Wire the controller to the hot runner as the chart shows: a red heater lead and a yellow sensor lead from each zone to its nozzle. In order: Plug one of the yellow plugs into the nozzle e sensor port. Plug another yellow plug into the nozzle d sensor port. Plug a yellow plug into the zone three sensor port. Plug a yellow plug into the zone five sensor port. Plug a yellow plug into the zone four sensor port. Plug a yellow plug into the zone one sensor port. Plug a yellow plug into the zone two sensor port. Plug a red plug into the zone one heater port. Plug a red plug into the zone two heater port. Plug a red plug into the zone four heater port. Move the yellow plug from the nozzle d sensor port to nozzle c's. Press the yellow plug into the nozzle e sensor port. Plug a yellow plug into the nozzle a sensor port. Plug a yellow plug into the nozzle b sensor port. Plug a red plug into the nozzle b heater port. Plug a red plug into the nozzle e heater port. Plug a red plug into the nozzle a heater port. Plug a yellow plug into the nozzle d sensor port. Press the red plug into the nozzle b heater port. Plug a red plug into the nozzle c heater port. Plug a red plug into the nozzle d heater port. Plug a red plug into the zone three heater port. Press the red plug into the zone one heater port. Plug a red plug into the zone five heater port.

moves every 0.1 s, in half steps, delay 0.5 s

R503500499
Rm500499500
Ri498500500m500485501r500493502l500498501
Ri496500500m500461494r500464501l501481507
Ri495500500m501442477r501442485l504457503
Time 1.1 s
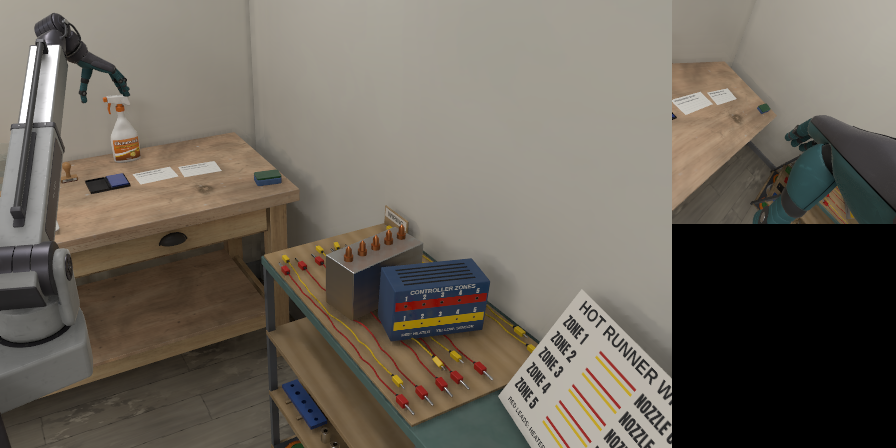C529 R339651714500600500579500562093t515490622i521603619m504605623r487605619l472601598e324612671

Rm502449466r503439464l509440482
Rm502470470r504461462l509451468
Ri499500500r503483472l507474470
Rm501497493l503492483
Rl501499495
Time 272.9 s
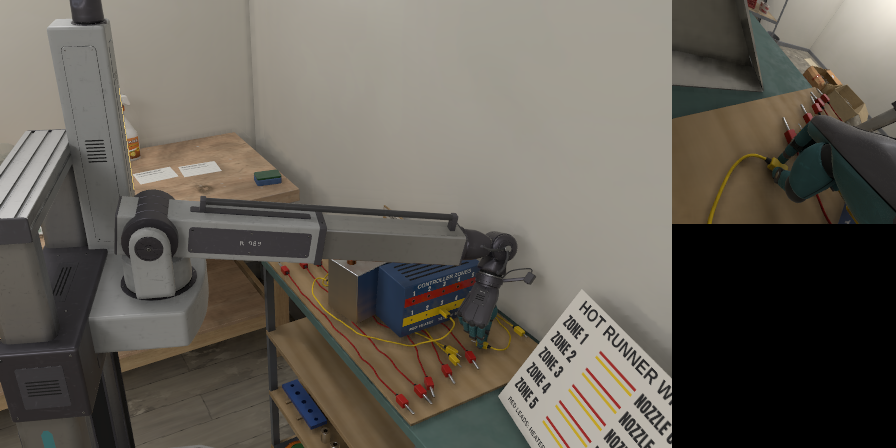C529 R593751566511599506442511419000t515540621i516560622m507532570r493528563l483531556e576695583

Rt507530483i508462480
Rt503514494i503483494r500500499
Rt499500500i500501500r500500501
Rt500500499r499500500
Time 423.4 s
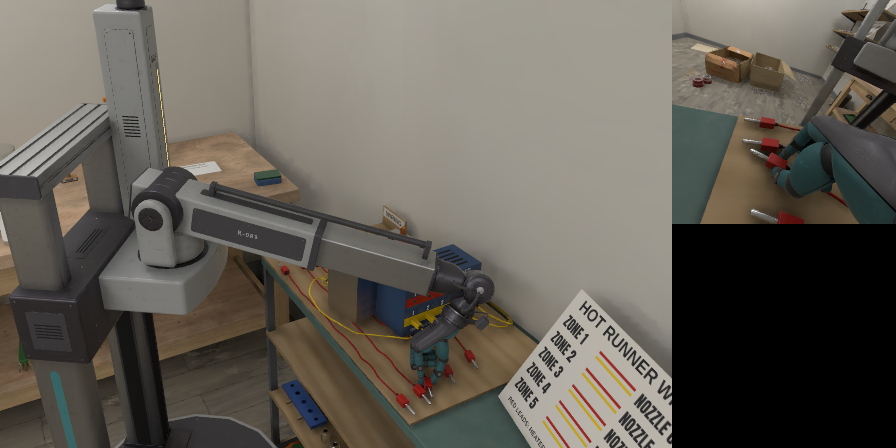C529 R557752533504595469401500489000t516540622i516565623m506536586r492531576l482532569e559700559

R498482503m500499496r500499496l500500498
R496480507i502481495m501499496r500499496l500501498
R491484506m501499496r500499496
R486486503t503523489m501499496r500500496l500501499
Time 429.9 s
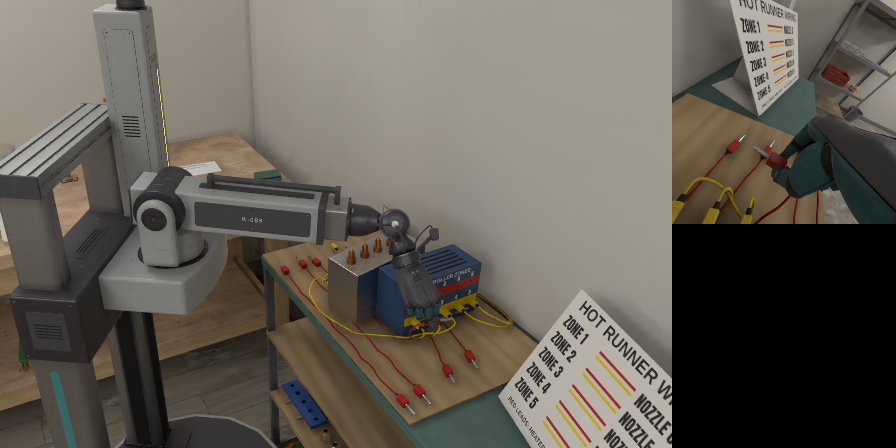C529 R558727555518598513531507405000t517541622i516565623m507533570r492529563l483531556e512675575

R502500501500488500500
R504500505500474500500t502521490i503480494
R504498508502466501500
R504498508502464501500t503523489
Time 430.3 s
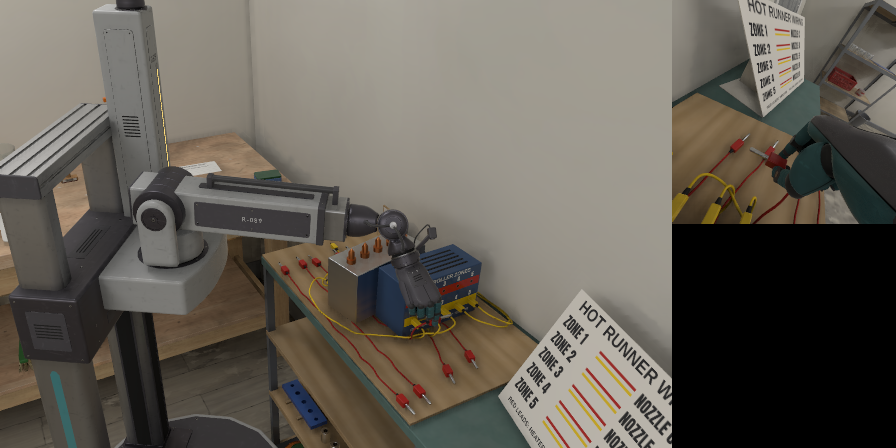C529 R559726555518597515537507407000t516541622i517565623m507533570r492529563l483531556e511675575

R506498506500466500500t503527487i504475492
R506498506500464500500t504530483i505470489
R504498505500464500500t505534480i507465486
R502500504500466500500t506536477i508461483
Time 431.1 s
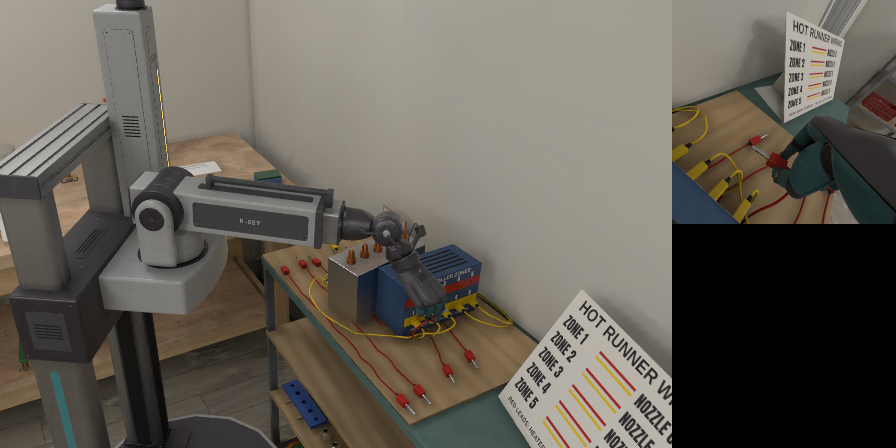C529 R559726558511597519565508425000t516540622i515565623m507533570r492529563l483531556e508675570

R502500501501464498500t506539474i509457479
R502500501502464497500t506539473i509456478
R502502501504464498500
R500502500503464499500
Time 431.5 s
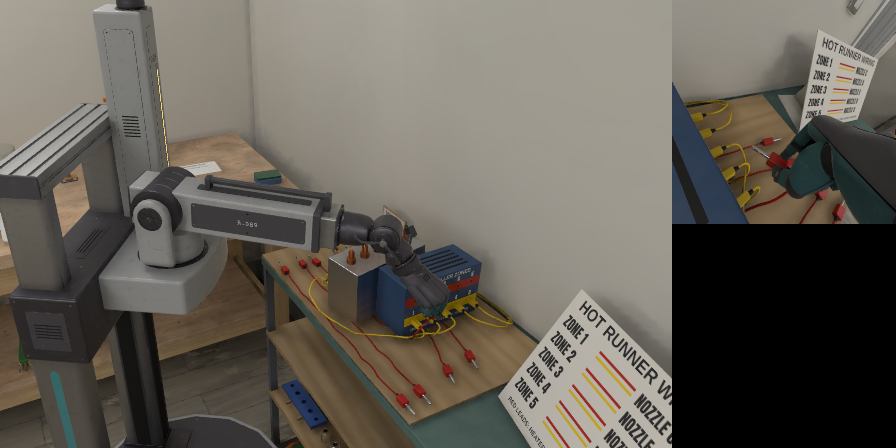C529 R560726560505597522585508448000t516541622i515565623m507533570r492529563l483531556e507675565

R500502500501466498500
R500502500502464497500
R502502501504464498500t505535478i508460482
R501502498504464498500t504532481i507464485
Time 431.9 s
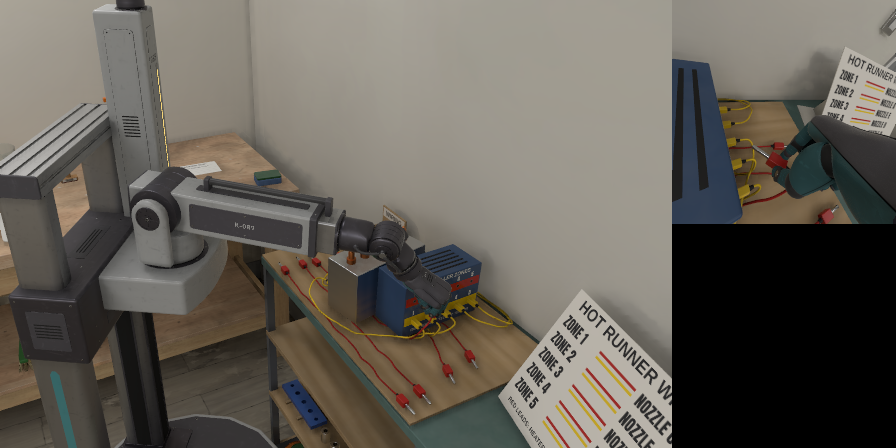C529 R560726561501597523596506473000t516541622i515565623m507533570r492529563l483531556e508675559

R501502498504466498500t505535478i508460482
R503502499503466499500t506539474i509457479
R501502498503464499500t505536477i508460482
R502502497506464499500t506539474i509457479
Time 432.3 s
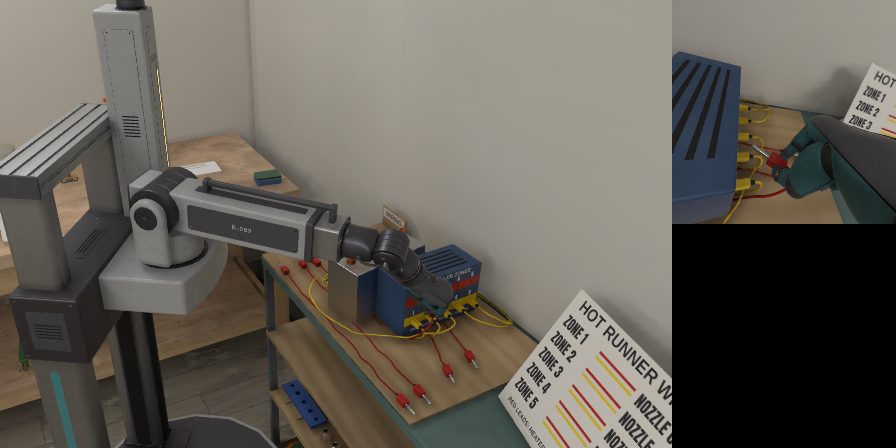C529 R559726561496597524600504500000t516541622i515565623m507533570r492529563l483531556e510676553

R502502497506466499500t506539473i509456478
R502502497503466499500
R501502498503470499500t505535478i508460482
R501502498503478499500t504531482i507464486
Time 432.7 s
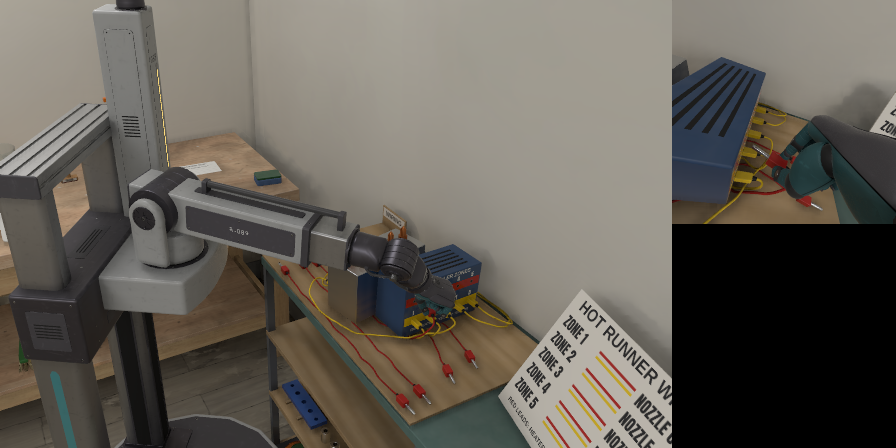C529 R559727561491597524596503526000t516541622i515565623m507533570r492529563l483531556e515677547

R501500498502488501500t503528485i506468488
Rt502520491i504477493l500500499
Rt501519491i503479494l500499500
Rl500500501
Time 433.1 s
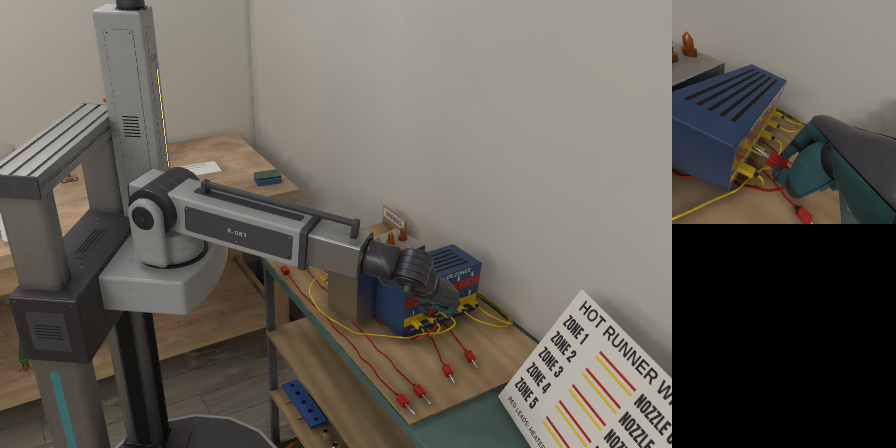C529 R559727561486596524587501549000t516541622i515565623m507533570r492529563l483531556e521678541

hold
R501500503495502497500
R498500506488506492500
R496500507488504492500
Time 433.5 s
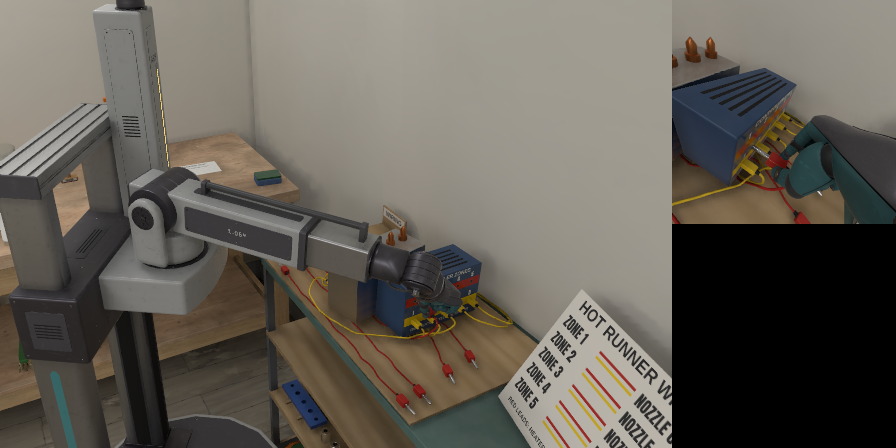C529 R559727561483596523580500560000t516540622i515565623m507533570r492529563l483531556e525679539

R497502505495502497500
R499502504
R501500503
R498500503
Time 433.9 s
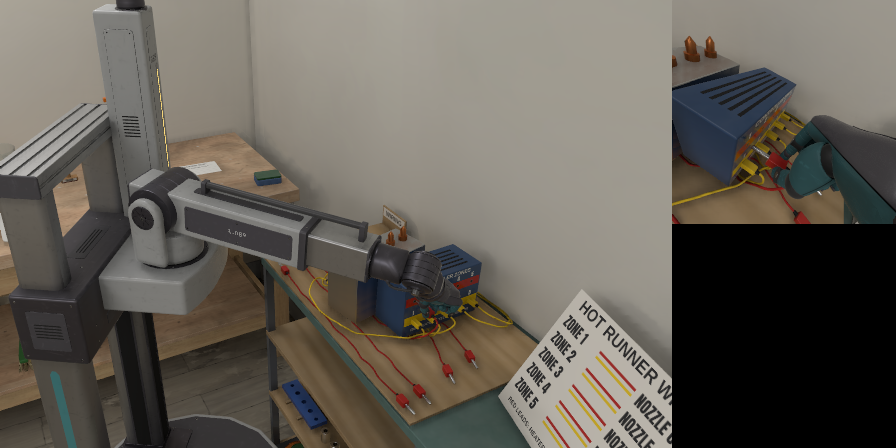C529 R559727561483596523580500560000t516540622i515565623m507533570r492529563l482531556e524678540

R498500503
R498500503
R498500503
hold
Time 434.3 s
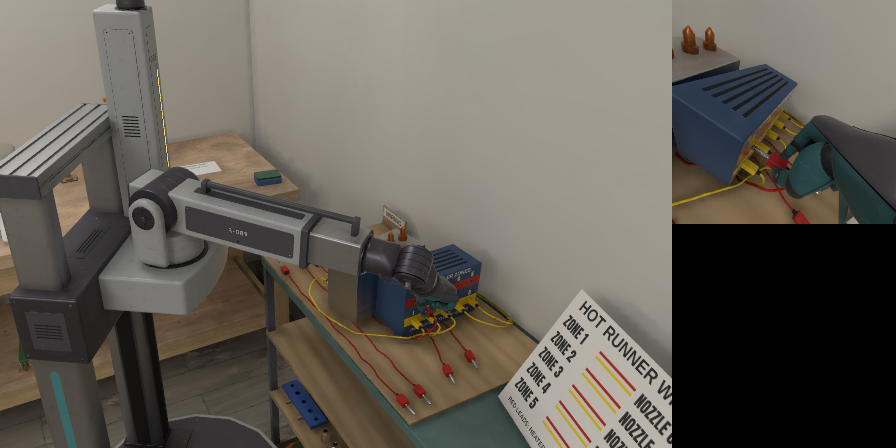C529 R558728562487598517582500558000t516540622i515565623m507533570r492529563l482531556e521678543

hold
hold
R499500502
R498500503
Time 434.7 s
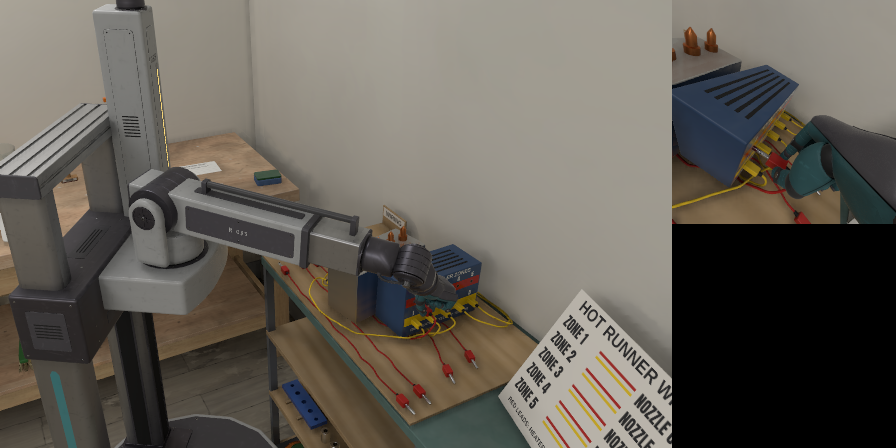C529 R558727563487598517582500558000t516540622i515565623m507533570r492529563l482531556e520678544

R498500506
R498500506
R497500505
R497500505
R496500507t502520491i504478494l501500501
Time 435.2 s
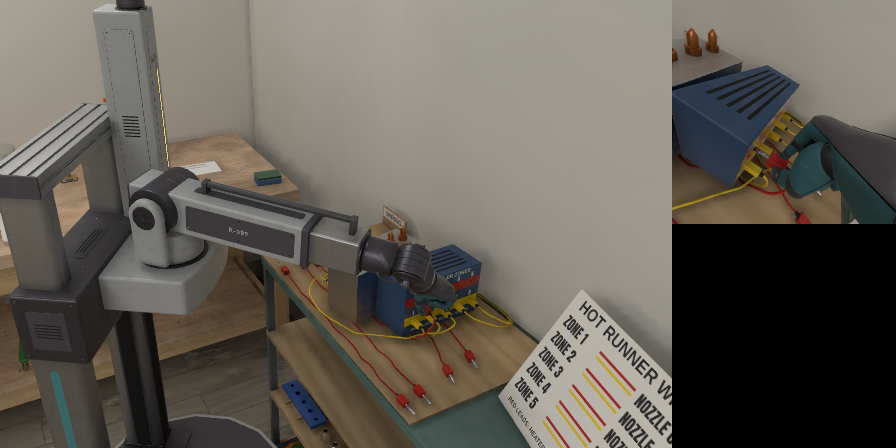C529 R557728564487598517582500558000t516540622i515565623m507533570r492529563l482531556e520678545

R494500508t503525488i505473491
R494500508t505528485i506468489
R496500507t505532481i507464485
R496500507t506536478i508460482
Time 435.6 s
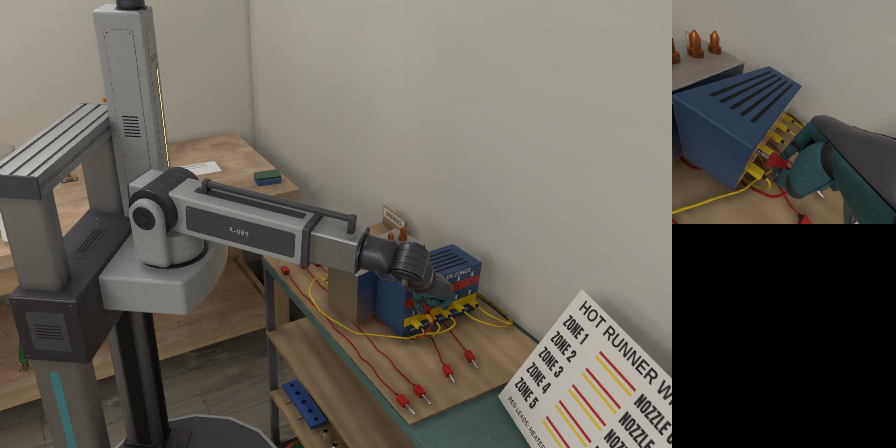C529 R557727565487598517582500558000t516540622i515565623m507533570r492529563l482531556e519678546

R494500508t506539474i509457479
R493500510t507540473i509457478
R492500509
R492500509i509456478
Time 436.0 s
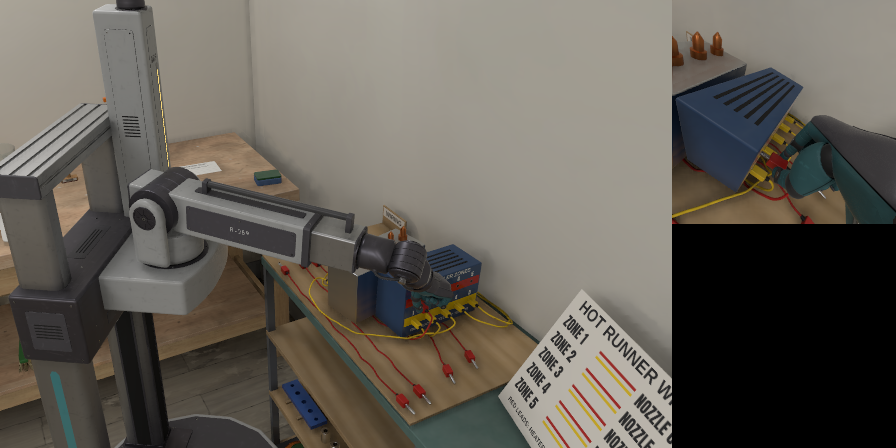C529 R556727566488598517582500558000t515540622i515565623m507533570r492529563l483531556e518678547

R490500508
R490500508
R490500508t507538475
R490502508
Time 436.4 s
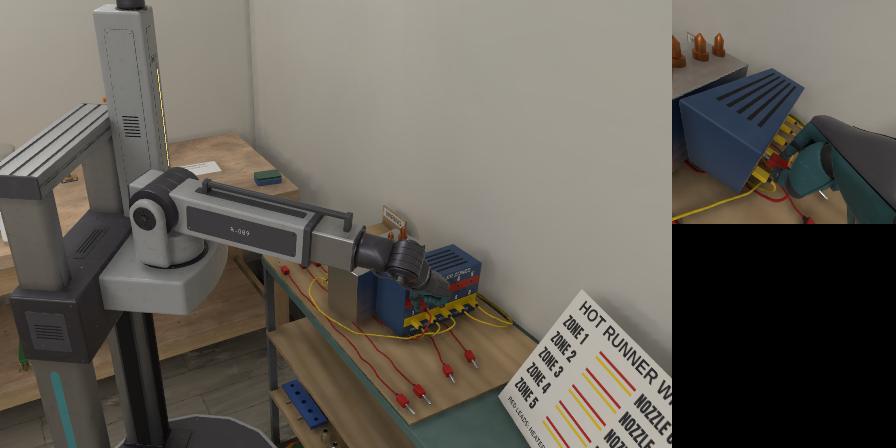C529 R555727567488598517582500557000t515541622i515565623m507533570r492529563l483531556e517677548

R490502508
Rt507536476i510453477
R494500506
hold
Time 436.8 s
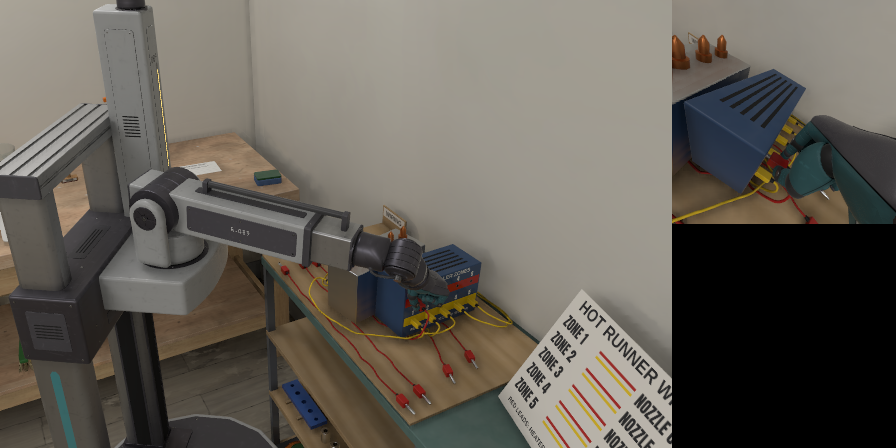C529 R554727568488598517582500557000t515542621i515566623m507533570r492529563l483531556e516677549

hold
R492500504
R491500506
Rt508534477
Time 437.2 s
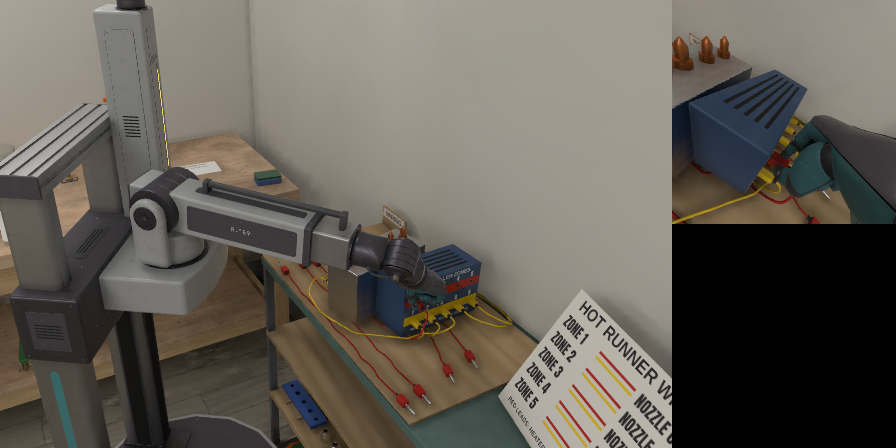C529 R553727569488598517582500557000t515543621i515567623m507533570r492529563l483531556e515677549

hold
hold
R497500501
R504500498
R506500494
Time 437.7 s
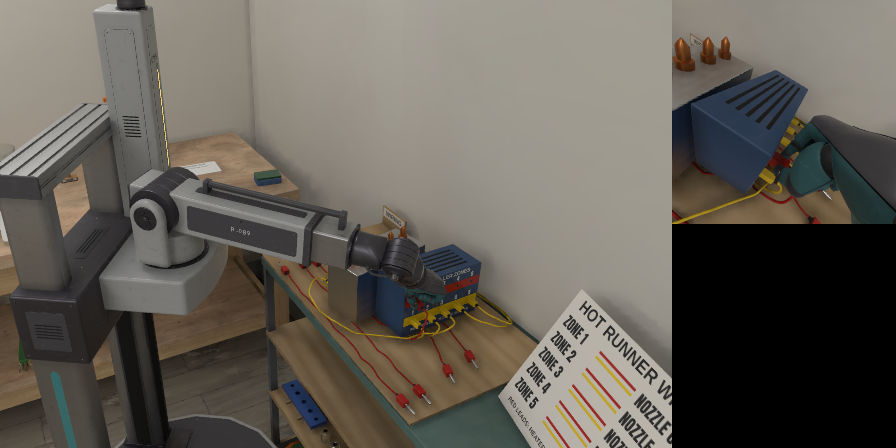C529 R552727569488598517582500557000t514544621i515567623m507533570r492529563l483531556e514677549

R507500493
R506500494t506528484i508459483l501500500
Rt505527484i508460483
Rt506531480i509457480l501500501
Rt506536476i510454477
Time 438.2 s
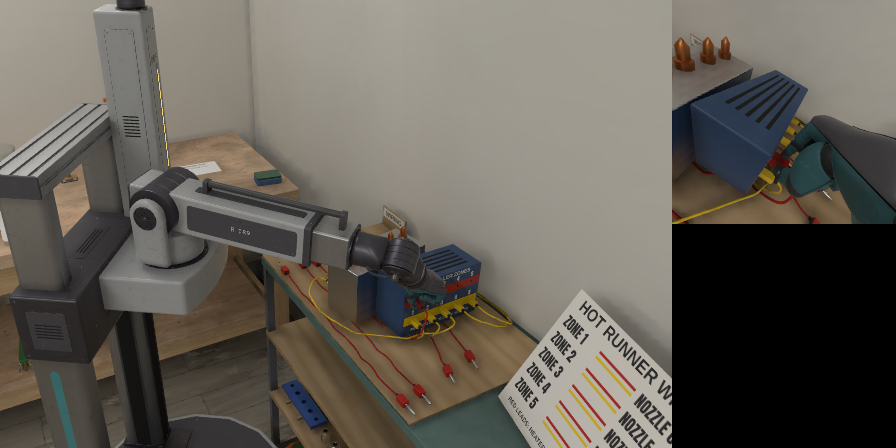C529 R553727569488598517582500557000t515543621i515567623m507533570r492529563l483531556e515677549

hold
hold
R502500497t503520490i504475492r500500499
R501500498t500499500i500499500r500500499l500500499
R501500498i500501500r499500500l500500499
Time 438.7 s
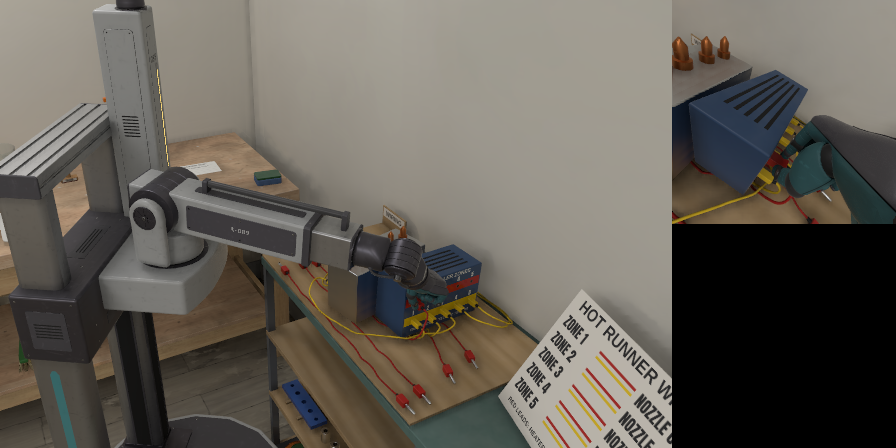C529 R553727569487598518581500558000t516542622i515566623m507533570r492529563l483531556e516678549

Rt500499500r499500500l500500501
Ri500499500r500500501l500500501
Rt500499500i500501500r501500500
Rt500495500i500504500m500500501r500500501l501500501
Rt499488500i500507500m500500503r500500505l501500505
Rt499487500m500502511r499501510l500500509
Rt499491500i500502500m500501507l500501510
R501496498500502500500i500499500m499503511r499501504l499501506
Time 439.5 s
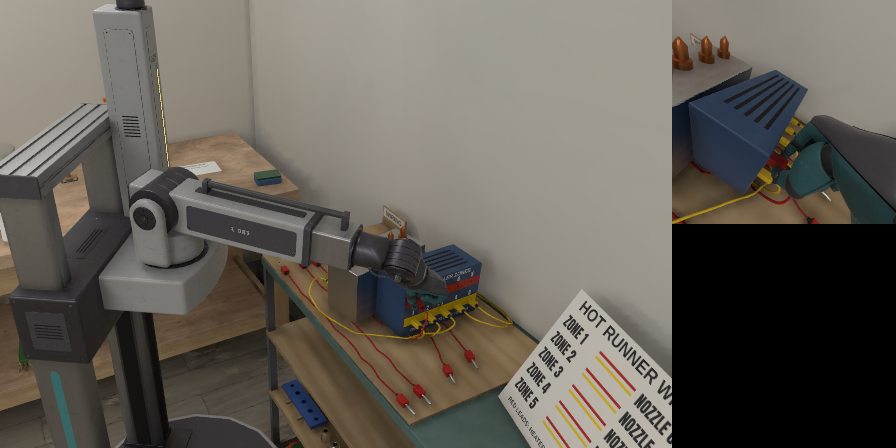C529 R553727569487598517582500558000t516540622i515568623m507533570r492529564l482531556e516678549

R504482493502510501500t500499500i500497500r500501503l500501504
R509472487503518502500i500497500m499502507r500501503
R512472482503526502500i500497500r500501503l500501502
R513476480504534501500i500497500m500501502r500501502l500501502
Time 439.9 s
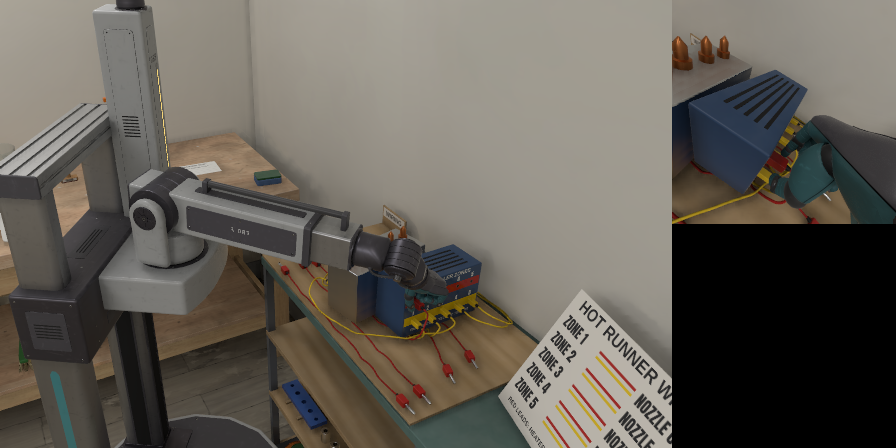C529 R553727569487598517582500558011t515528622i515575623m507533576r492529571l483531562e516678549

R512486482503536499500i500497500l500501503
R513494485502534501500
R515498486502534501500l500500501
R515498488503536499500l500500501
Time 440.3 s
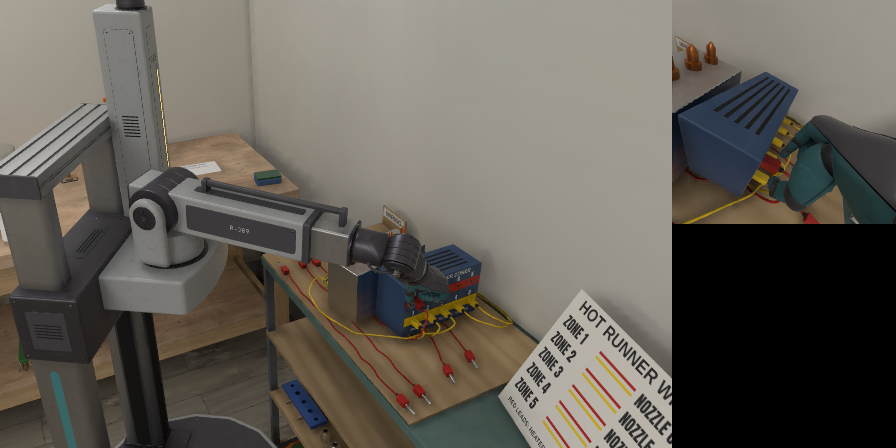C529 R555723567488597520587500549013t515526622i515572623m506536585r492531576l482532567e515675548

R514498490503536499500
R514500490503536499500
R514500490501534498500
R513500492500534500500
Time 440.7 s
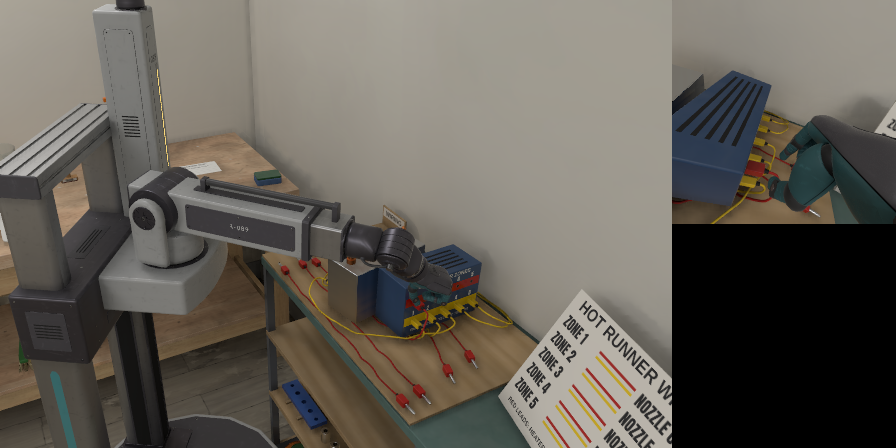C529 R557720563494597525597500525011t515526622i515569623m506536586r492531578l482533570e512672549

R511500491502536501500
R510500490503536499500
R510500490501536498500
R510502490500536500500
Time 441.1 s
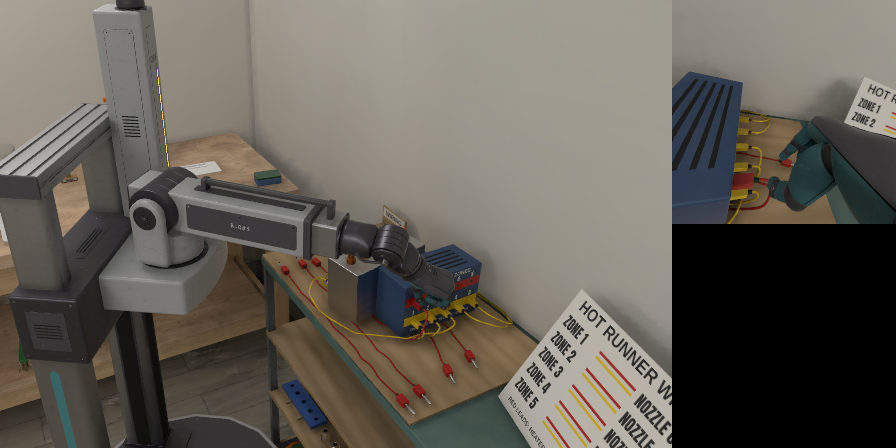C529 R561720561501596528600500497011t515526622i515569623m506536586r492531578l482532570e509672552

R508502488500534500500
R507502490500534500500
R507504490500536500500
R508504488500536500500
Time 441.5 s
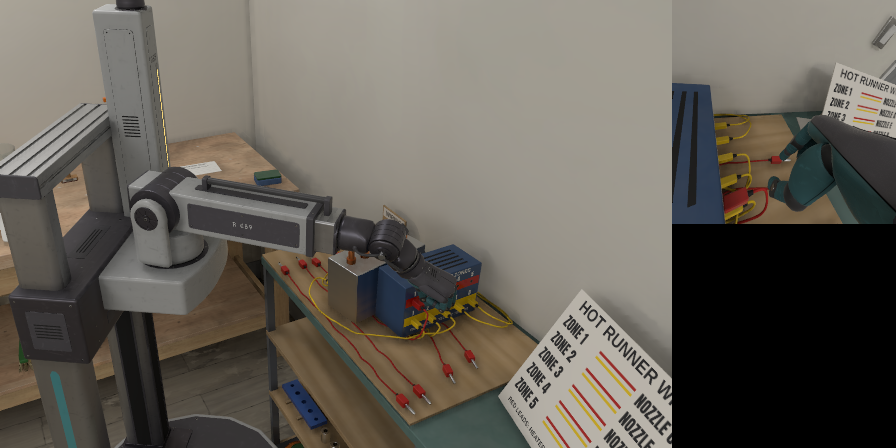C529 R563720559509596528596500471011t515526622i515569623m506536586r492531578l482532570e507672556

R507504490498536499500
R507506490498536499500
R507506493500536500500
R507506490500536500500
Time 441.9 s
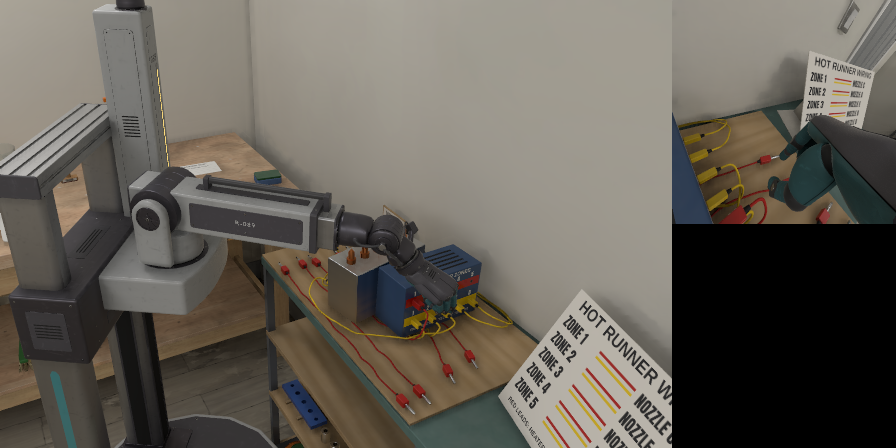C529 R565720557516595525584500446011t515526622i515568623m506536586r492531578l482532570e507673561

R507506490500534500500
R507506490500534500500
R506508492500536500500
R504506493500532500500
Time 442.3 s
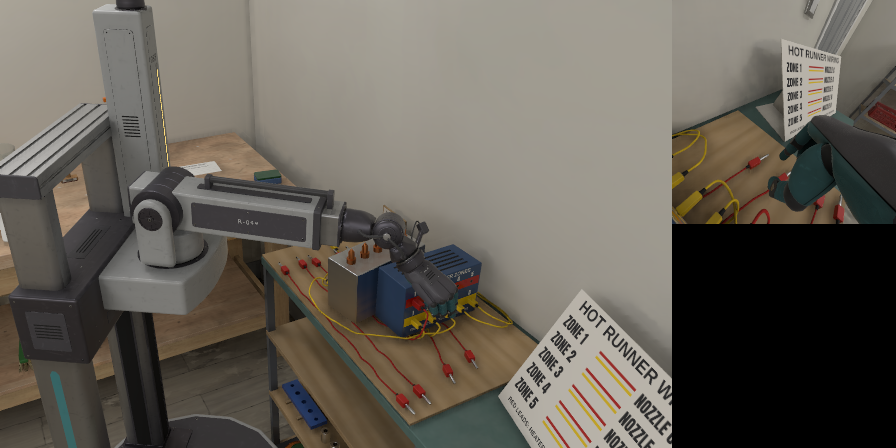C529 R566721555523595520567500425011t515526622i515568623m506536586r492531578l482532570e509674567

R503504495500518500500
hold
hold
R502504497500514500500
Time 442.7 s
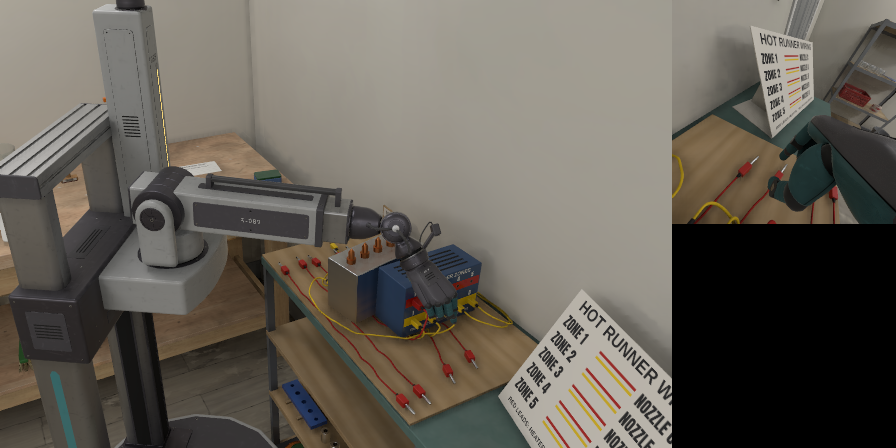C529 R567722553527595514548500412011t515526622i515568623m506536586r492531578l482532570e513675571

R504506493500530500500
R506508492502536501500
R506510492502536501500
R506512492499536502500
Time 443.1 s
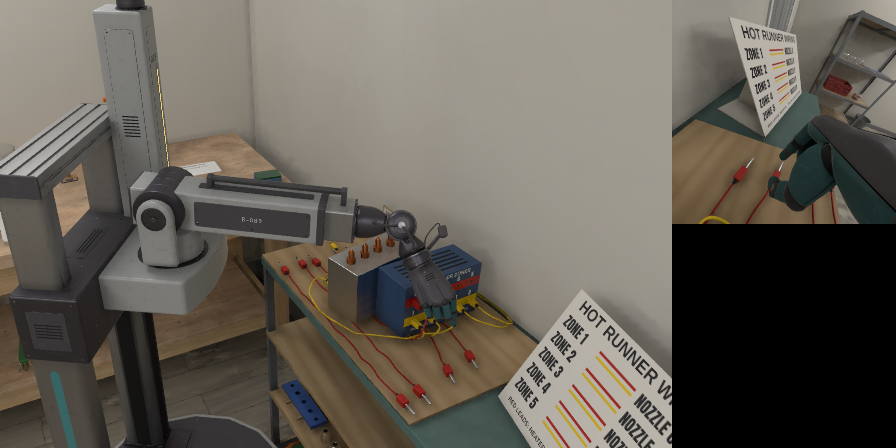C529 R568723552529595510534500406011t515526622i515568623m506536586r492531578l482532570e516675574

R504512493499536502500
R504512493500534500500
R504512493500534500500
R504514493499536502500
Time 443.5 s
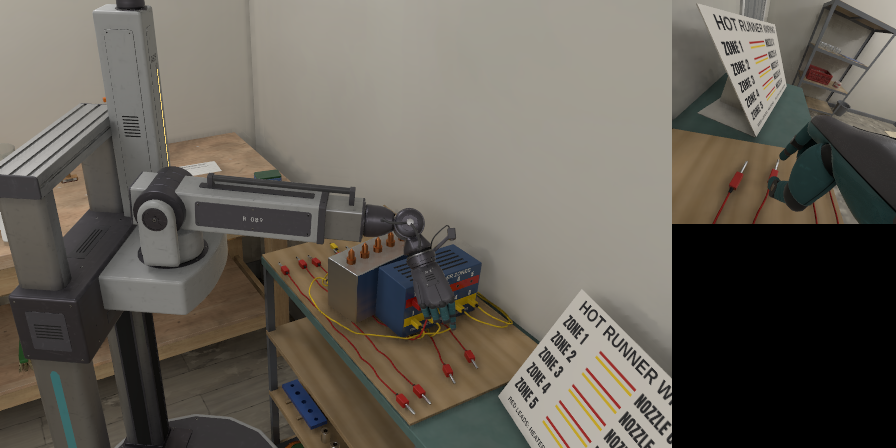C529 R569724550531595505513501401011t515526622i515568623m506536586r492531578l482532570e520676576

R503516492499536502500
R503516492502534501500
R503516492502534501500
R503518492500536500500
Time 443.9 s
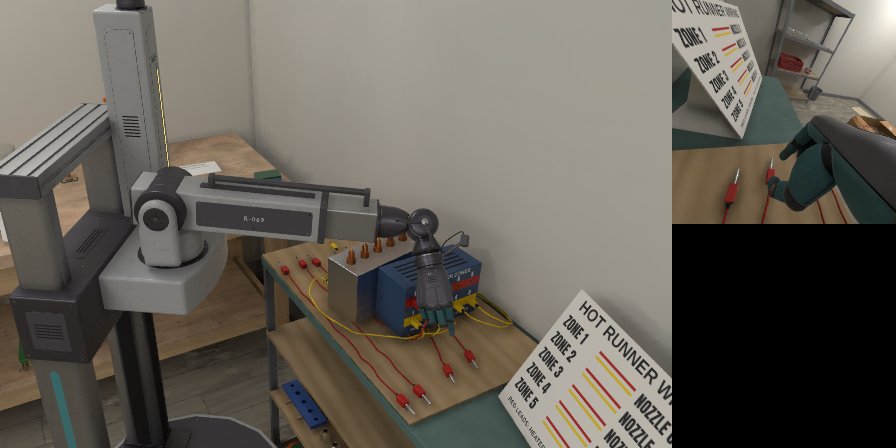C529 R569727549531595496486500401011t515526622i515568623m506536586r492531578l482532570e528678579

R504518493500536500500
R504516493501534503500
R502518494501536503500
R502518494500536500500
